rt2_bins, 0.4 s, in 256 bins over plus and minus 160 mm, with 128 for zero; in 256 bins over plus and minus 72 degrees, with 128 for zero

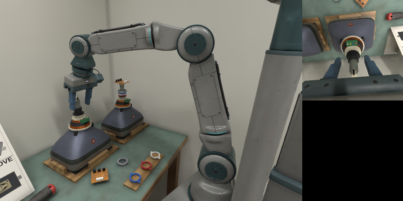R 500 273 1008, 25 8 -97, -30 95 0, 58. Camera -140 489 1247, 70 -64 -33, -67 -74 2

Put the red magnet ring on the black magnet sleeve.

0 109 122 133 128 128 128 121
